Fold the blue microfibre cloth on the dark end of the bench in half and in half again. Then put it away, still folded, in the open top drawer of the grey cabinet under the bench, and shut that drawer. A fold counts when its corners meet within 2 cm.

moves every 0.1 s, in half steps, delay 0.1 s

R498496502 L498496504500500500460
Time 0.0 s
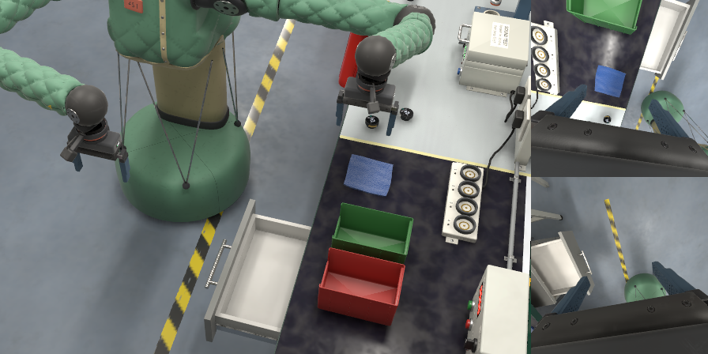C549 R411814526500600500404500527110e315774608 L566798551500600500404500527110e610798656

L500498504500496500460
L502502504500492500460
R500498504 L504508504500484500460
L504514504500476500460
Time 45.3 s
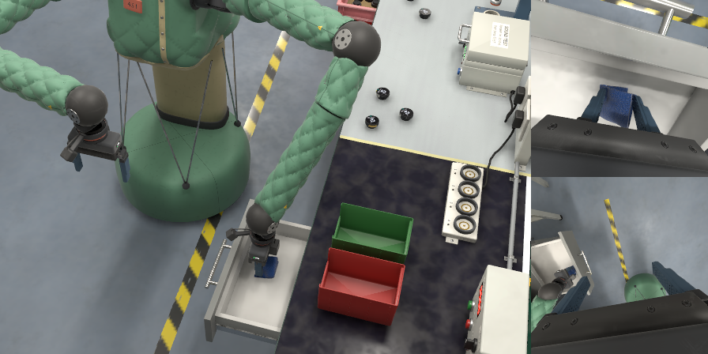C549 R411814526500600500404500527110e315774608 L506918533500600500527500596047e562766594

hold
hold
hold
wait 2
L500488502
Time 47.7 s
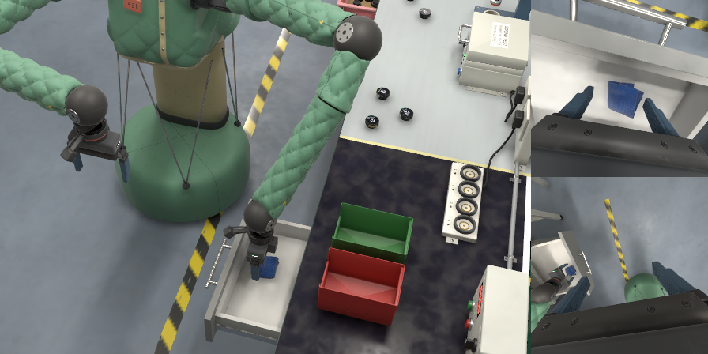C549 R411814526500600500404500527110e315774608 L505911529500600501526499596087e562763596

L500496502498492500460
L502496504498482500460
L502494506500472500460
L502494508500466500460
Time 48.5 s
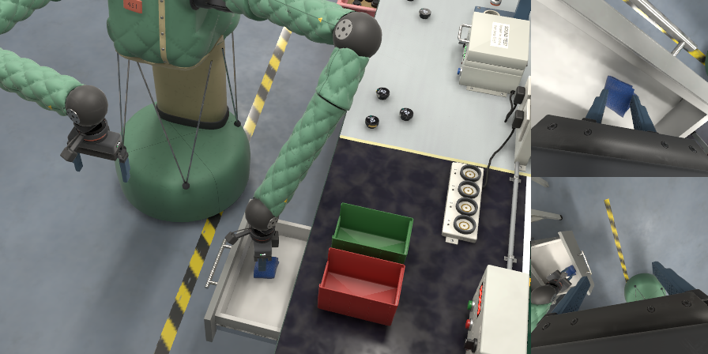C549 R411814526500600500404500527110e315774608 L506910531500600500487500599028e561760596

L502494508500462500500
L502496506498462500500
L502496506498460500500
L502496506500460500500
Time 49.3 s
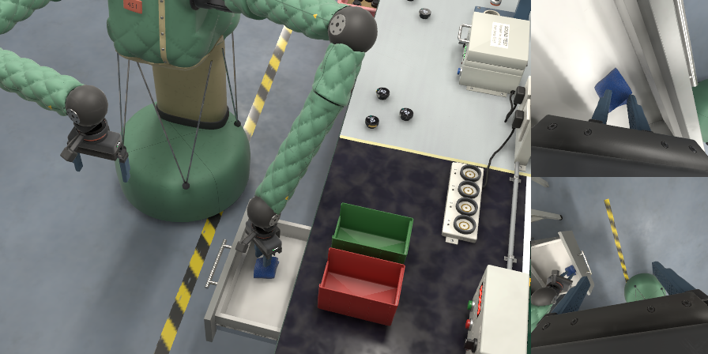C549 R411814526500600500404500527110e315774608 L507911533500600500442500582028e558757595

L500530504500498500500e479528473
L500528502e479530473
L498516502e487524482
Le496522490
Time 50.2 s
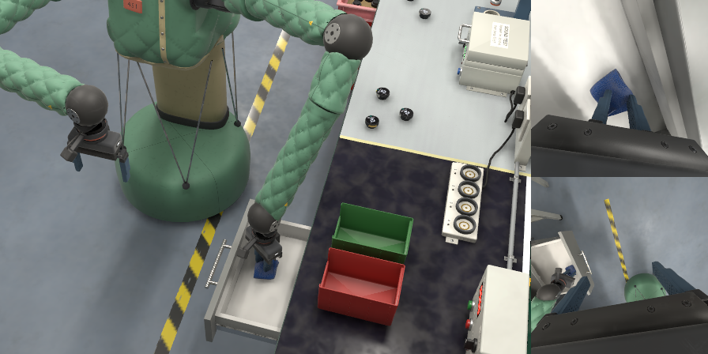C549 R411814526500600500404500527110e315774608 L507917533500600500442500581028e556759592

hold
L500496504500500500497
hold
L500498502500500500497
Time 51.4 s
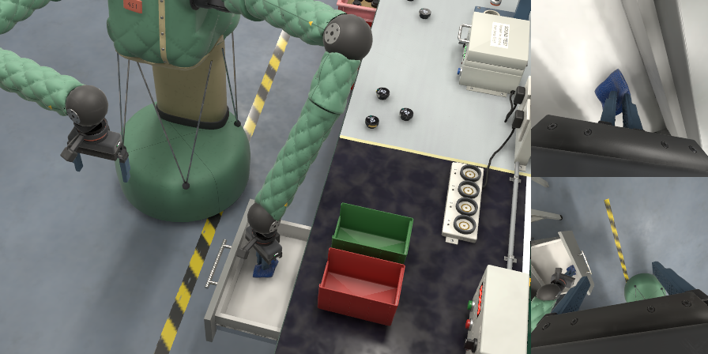C549 R411814526500600500404500527110e315774608 L507917533500600500441500581012e555759592

hold
L500498502500500500497
L498498502
hold
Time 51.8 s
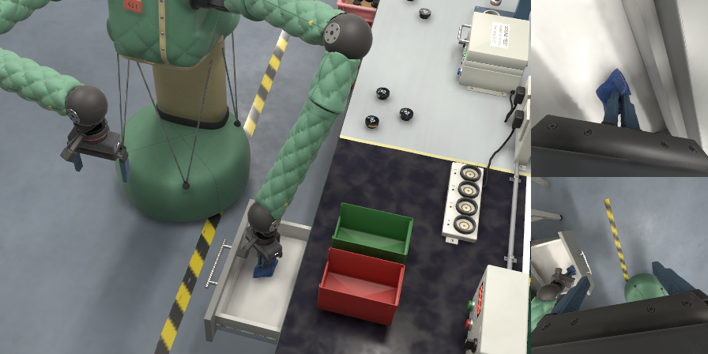C549 R411814526500600500404500527110e315774608 L507917533500600500441500581006e555759592

hold
hold
L500472502
L500444502
L498414504
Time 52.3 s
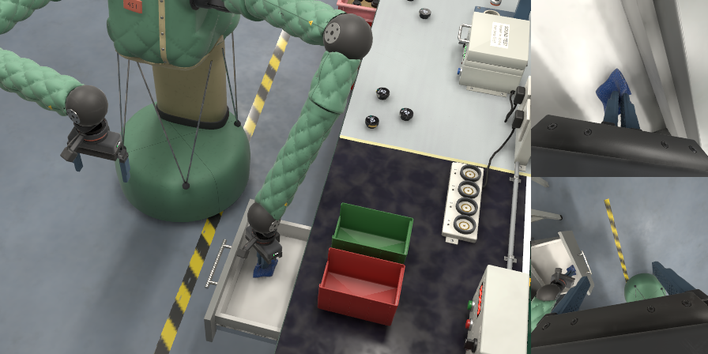C549 R411814526500600500404500527110e315774608 L507914533500600500441500581006e558756595

L498396502e519460533
L498386502e519454537
L500386502e521458539
L502392506502492498500
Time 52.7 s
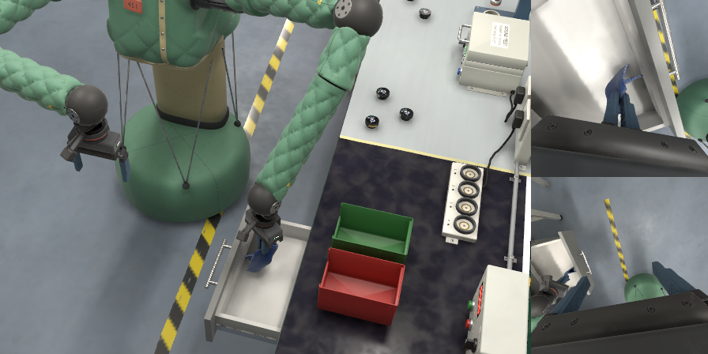C549 R411814526500600500404500527110e315774608 L507893533500600499442500581006e563745605

L504404508502484498500
L504416510500474500500
R498496502 L506426512500464500500e501468524
L508432512500462500500e495466520
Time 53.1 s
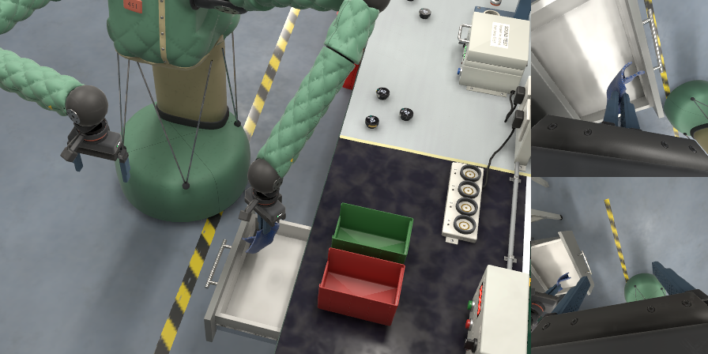C549 R411814526500600500404500527110e315774608 L508874535500600500430500572006e567735614

L508434514500462500500
L508434514500460500507
L508434514502460500500
L508434514502462498500e489468518
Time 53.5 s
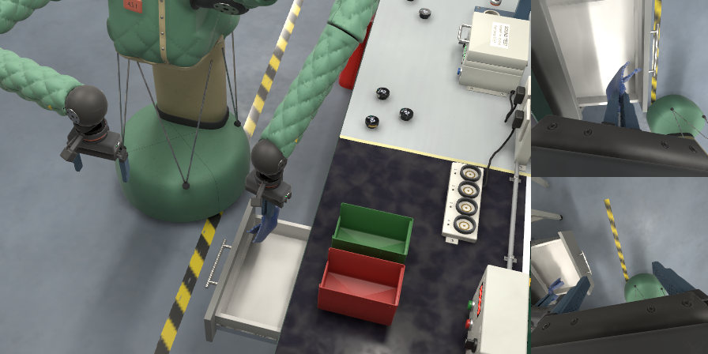C549 R411814526500600500404500527110e315774608 L510861537500600499413500549006e568727622

L508434516500460498500e485464520
L508434516500460500500e487466522
L508432514500460500500e487466522
L508434512500462500500e487470520
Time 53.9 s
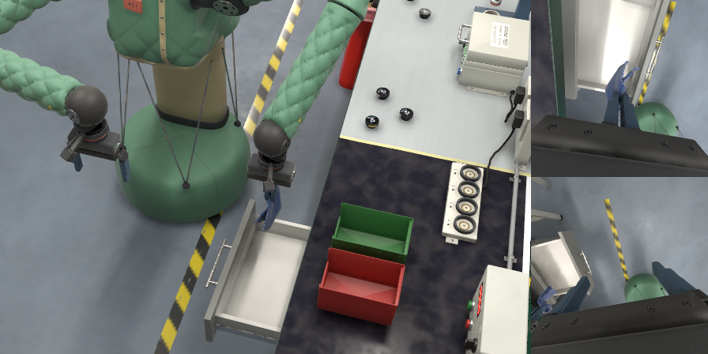C549 R411814526500600500404500527110e315774608 L512847540500600500402500522006e566717630

L508434514500462500500e503486522
L508434514500462500500e519502525
L508434514500460500500e509494522
L508434514500460500500e501486520
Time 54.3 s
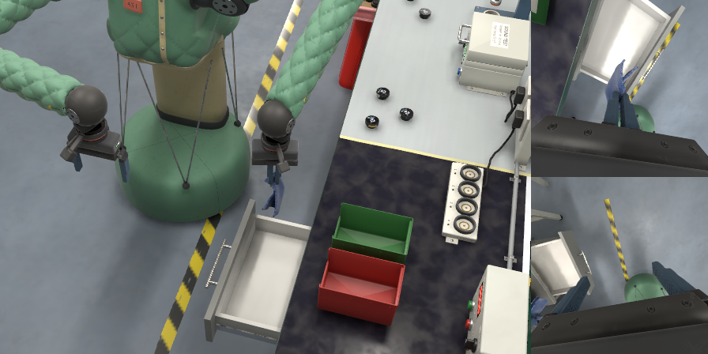C549 R411814526500600500404500527110e315774608 L514834542500600500400500494005e569713639

L506432516500460498500e513498520
L508434516500462500500e511500518
L508436514500462500500e497488518
L506444512500466500500e500494510
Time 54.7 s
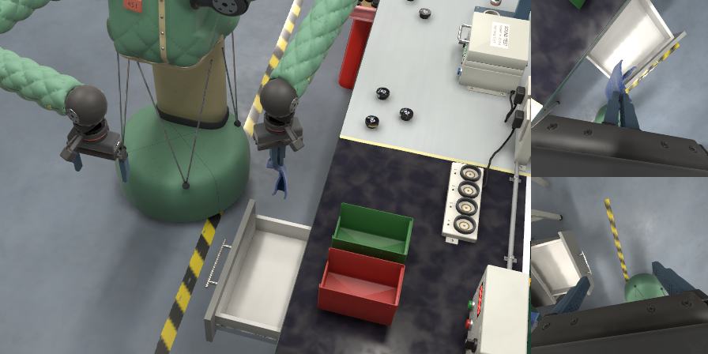C549 R411814526500600500404500527110e315774608 L515821545500600499406500466005e571710648

L504454510502474500500e514512502
L504470506500484500500e514518494
L502490504
hold
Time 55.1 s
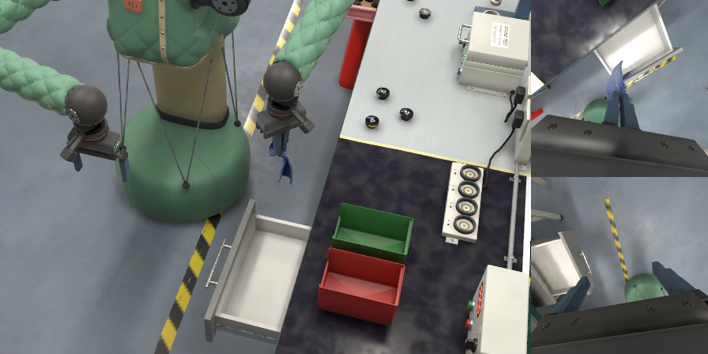C549 R411814526500600500404500527110e315774607 L516813546500600500413500451005e574711651

hold
hold
L528500509500500496500
L560506514498500492500
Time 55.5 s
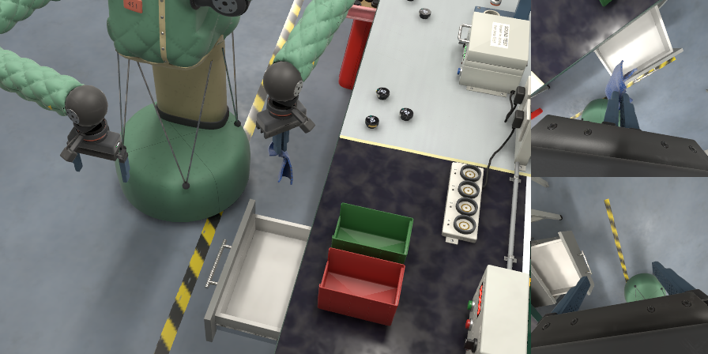C549 R411814526500600500404500527110e315774607 L517813547500600500413500451005e574711652

L587512519496500488500e515508518
R500496504 L603516521496500484500e511502522
L611516523497500482500e513502526
L611516523495500482500e513504524
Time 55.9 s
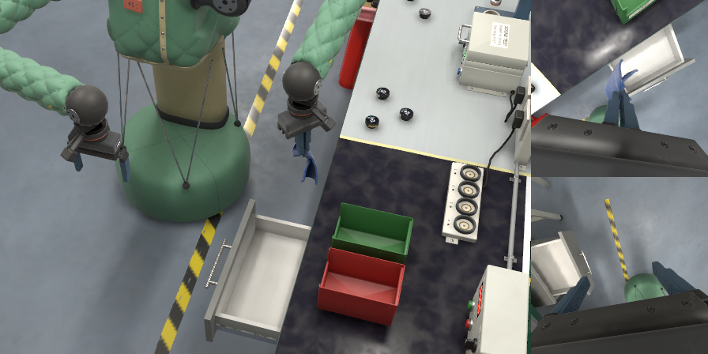C549 R411814526500600500404500527110e315774608 L536817550509600498413507451005e579712660

L613516523495500482500e509502522
L615516523497500482500e507500520
R498498502 L617516524497500482500e506500516
L615516525495500482500e506500514
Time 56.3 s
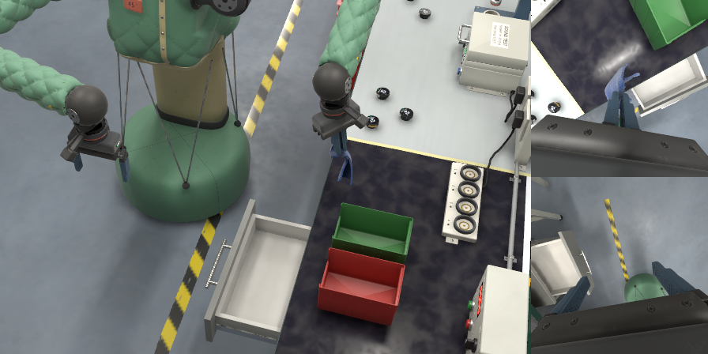C549 R411814526500600500404500527110e315774608 L560821554520598494414515451005e581711669

L615516525495500482500e506502512
L611516523497500482500e504504504
L595524521497500482500e502506492
L572534516494500484500e501508480
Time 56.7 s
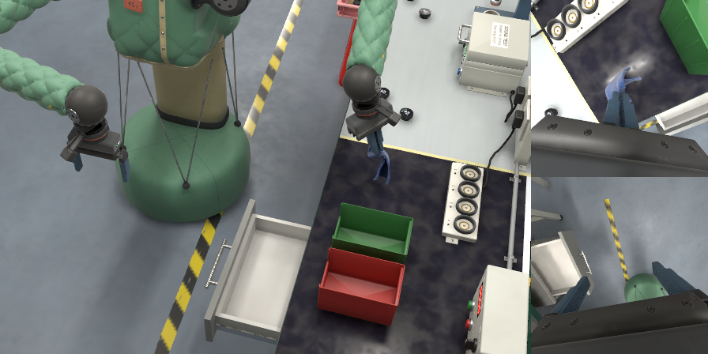C549 R411814526500600500404500527110e315774608 L584826559532594491417524450005e582711674

L536550513496500486500e499510462
L504556510498500490500e500516450
L478552509500500498500
L462544513500500506500
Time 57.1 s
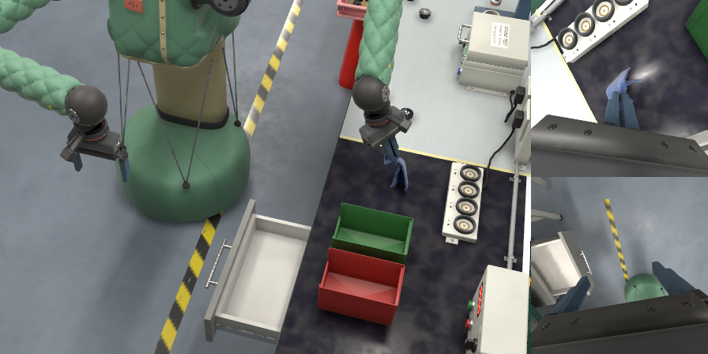C549 R411814526500600500404500527110e315774608 L591837561540591490419529450005e582712669

L456534515502500510500
R500494504 L456530515504500514500
L458526513505500520500
L462522511507500526500
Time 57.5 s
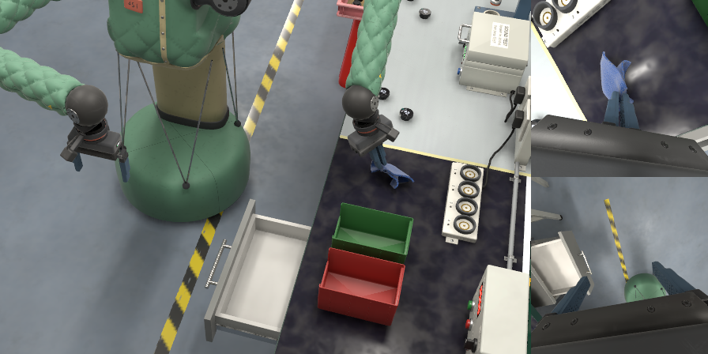C549 R411814526500600500404500527110e315774607 L582845563532594491417523450005e586717668

L464518511509500530500e540554501
L462516513509500532500e540558501
L468512511507500526507e534552499
L478508507503500518500
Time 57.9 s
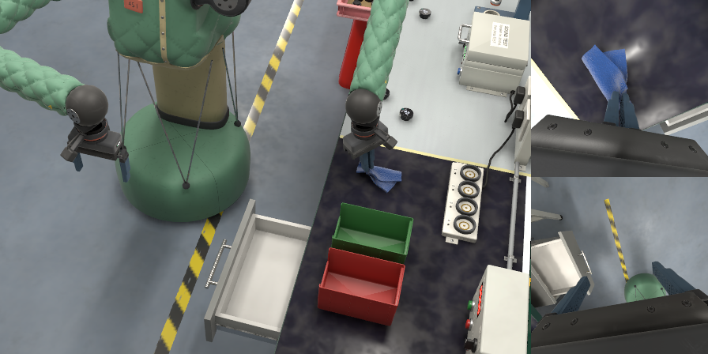C549 R411814526500600500404500527110e315774608 L574850565511599497413508451005e593726671

hold
L496498502
L498496502500500500500
R498498502
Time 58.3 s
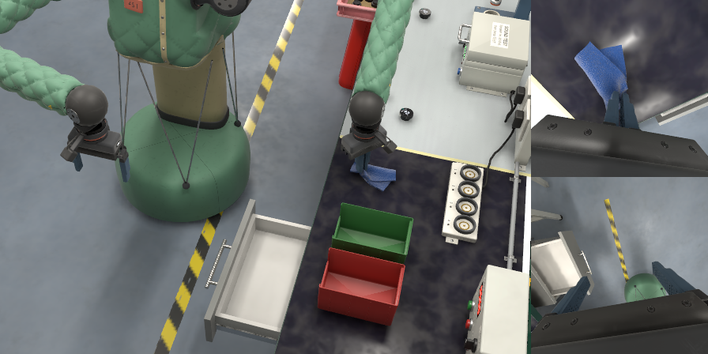C549 R411814526500600500404500527110e315774608 L572851566505600499413504451004e594728672

hold
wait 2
L492486498502500506526
L484474494502500510500
L486460494502504508500
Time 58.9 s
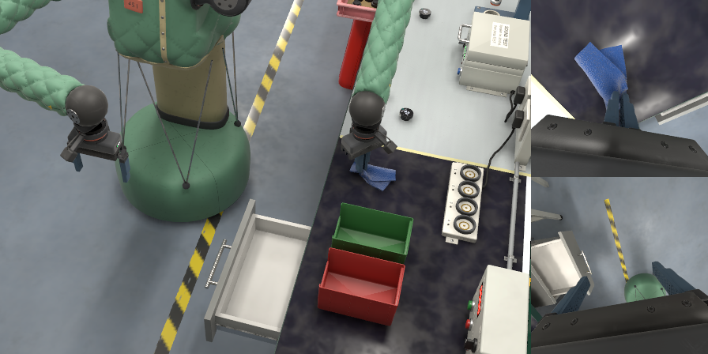C549 R411814526500600500404500527110e315775608 L571850565502600500413502451012e595729672

L494452494502510504500
L502462496500522500500
L506478498500532500500
L506488500500534500500e512524492
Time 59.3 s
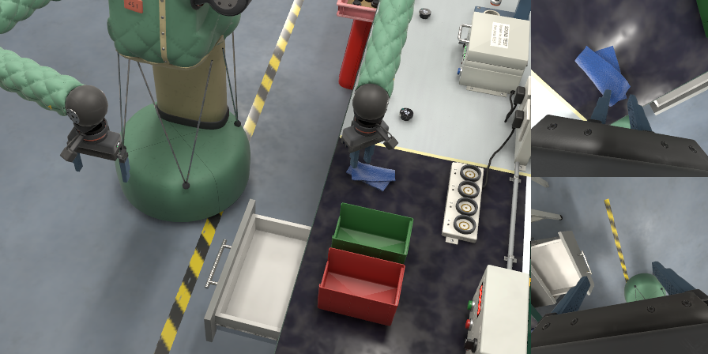C549 R411814526500600500404500527110e315775608 L570842564500600500408500461030e597730675

L508490500500536500500e512522490
L508490500500536500500
R498496504 L508490500500536500500
L508490500500536500500
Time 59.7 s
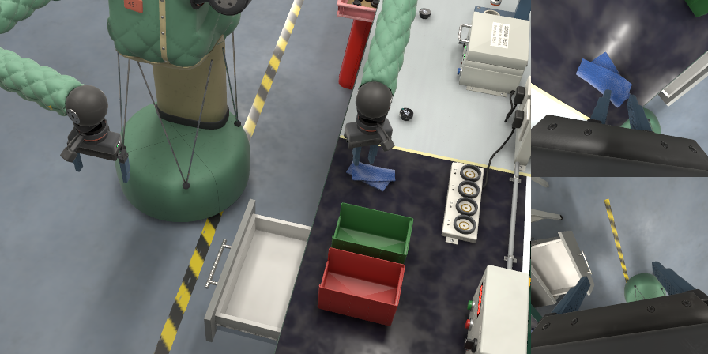C549 R411814526500600500404500527110e315774608 L572841563500600500401500487030e599733677

L508490500500536500500
L510490500500534500500
L510490500500534500500
L510490500500536500500
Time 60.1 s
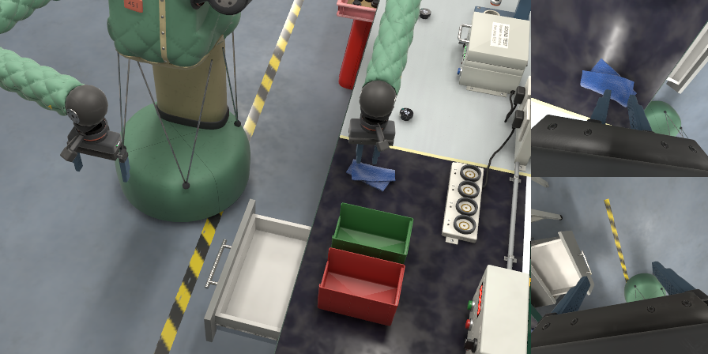C549 R411814526500600500404500527110e315774608 L575840563499600500401499512030e601737678

L508490500500534498500
L506492500500528498500e506518488
L504492500498522500500e504516488
hold
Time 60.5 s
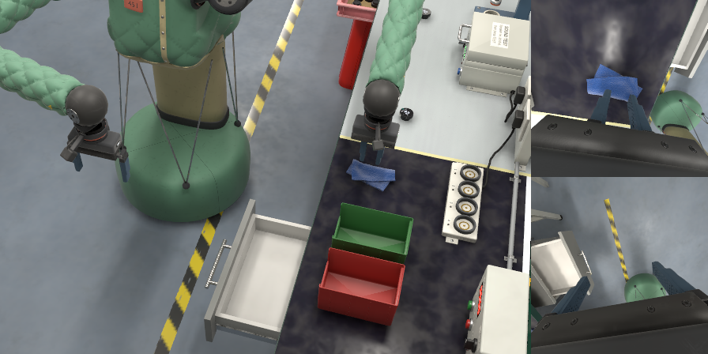C549 R411814526500600500404500527110e315775608 L576839562500600500406500535030e602738679

L500494502500504500500
hold
hold
L500500500500500500540
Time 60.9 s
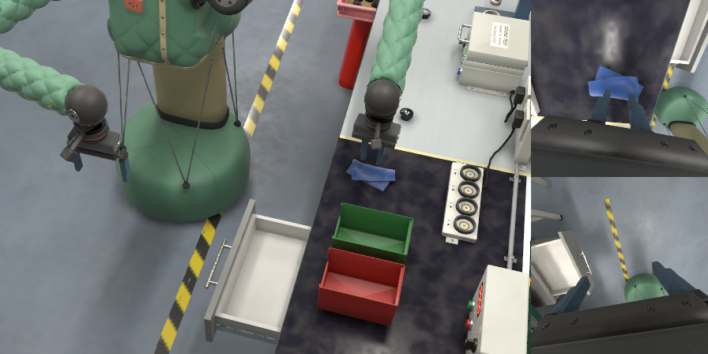C549 R411814526500600500404500527110e315775608 L577838562500600500408500538030e602739679

L499524482500504500540
L495548464498508500540
L495560464498508500521
L497552478
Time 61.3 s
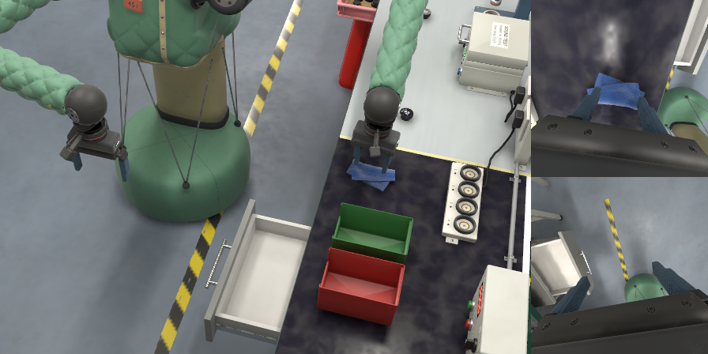C549 R411814526500600500404500527110e315775608 L576845557500600500409500542075e604747672

L498536492500502498500
L498524500
L498512502
L498506504
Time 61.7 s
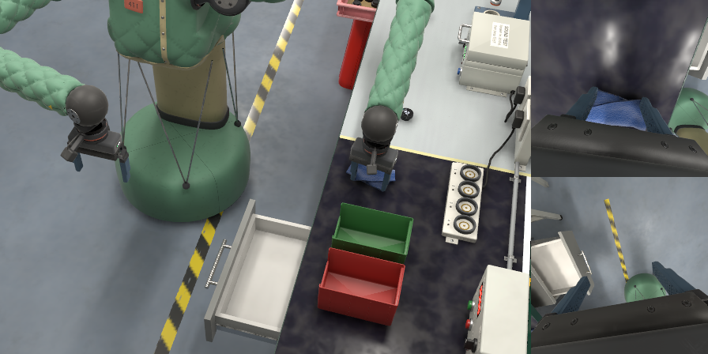C549 R411814526500600500404500527110e315774608 L576853555500600500410500543074e605751669

L500502502
L500502502
hold
hold
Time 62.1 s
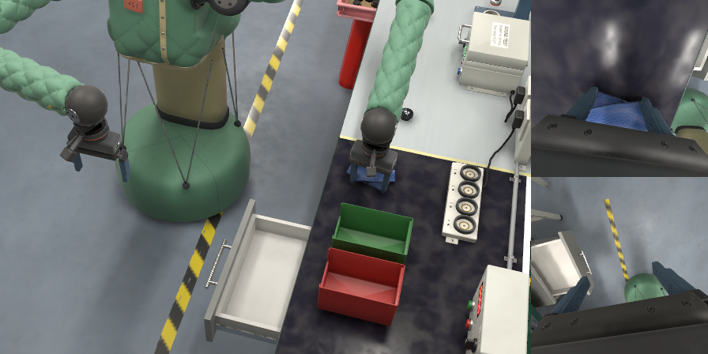C549 R411814526500600500404500527110e315775608 L576855555500600500410500543074e605751669

hold
hold
L498500502
hold
hold
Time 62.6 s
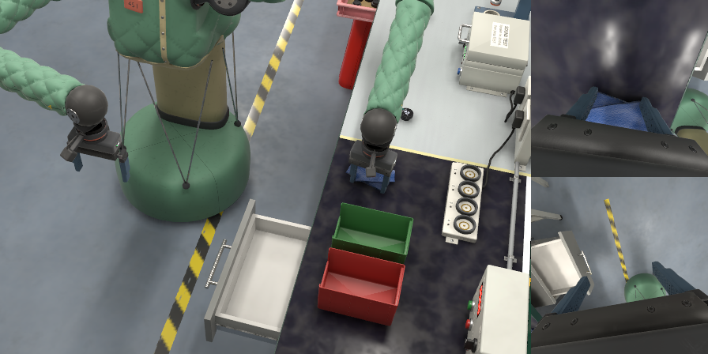C549 R411814526500600500404500527110e315775608 L576855555500600500410500543075e605751669

L500500502
hold
hold
L500500504498500500524
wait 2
L498498502
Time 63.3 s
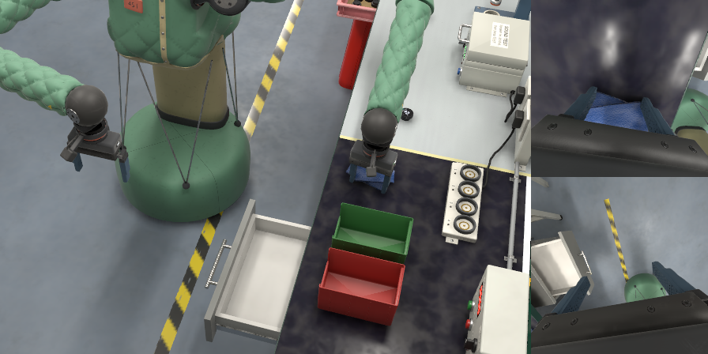C549 R411814526500600500404500527110e315775608 L576855555500600500410500543098e605751669

hold
hold
L498484502
L500470502500502500500
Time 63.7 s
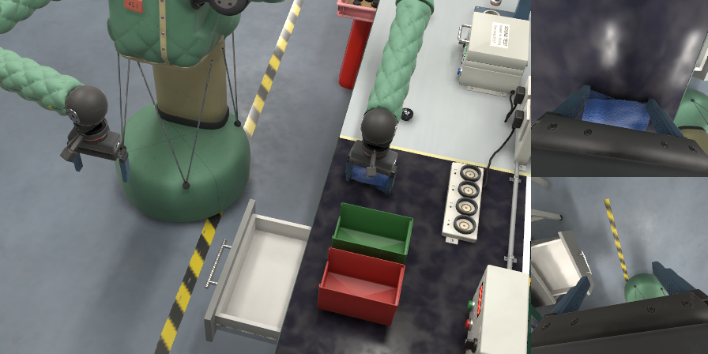C549 R411814526500600500404500527110e315775608 L576855555500600500410500543098e605751669

L502454508
L506448514
L507452522
L509464524
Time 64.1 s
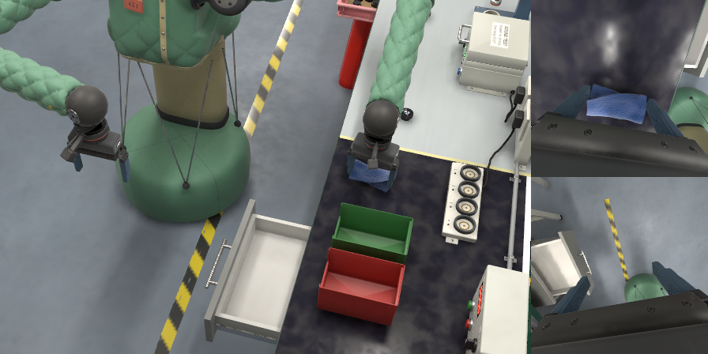C549 R411814526500600500404500527110e315775608 L577847556500600500410500544099e604746674

L508478516
L504492508
hold
hold
